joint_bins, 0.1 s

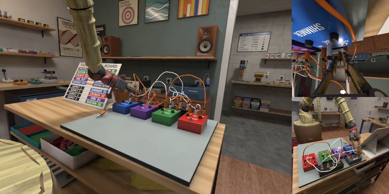R joints -36 47 19 78 -102 47 140, 803 315 88, 84 -28 -47, 31 95 0, 18. Torso joints 256. Camera 120 -207 253, 81 55 -20, 57 -82 4

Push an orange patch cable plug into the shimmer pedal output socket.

126 123 129 132 130 129 128 36 128
